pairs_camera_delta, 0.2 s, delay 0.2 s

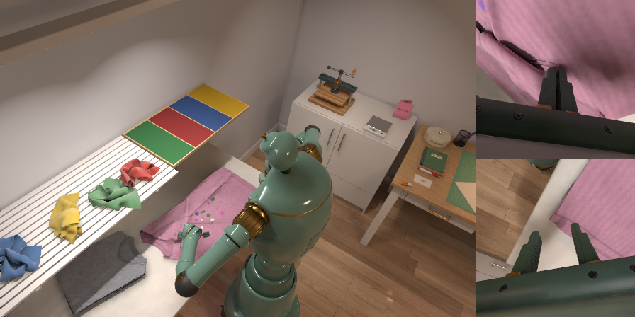R 165 179 1911, -8 71 70, -98 6 -17, 42. L -271 403 1686, -32 32 89, -12 92 -38, 3. Base. Camera 2302, 8 -71 -70

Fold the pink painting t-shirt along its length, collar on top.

R: position x=+1 y=+1 z=+0 | L: position x=+20 y=+6 z=-10 rotation rx=+7.7 ry=+0.5 rz=+5.8 grip=+1 | base forward=+0 left=+0 turn_left=+0.0
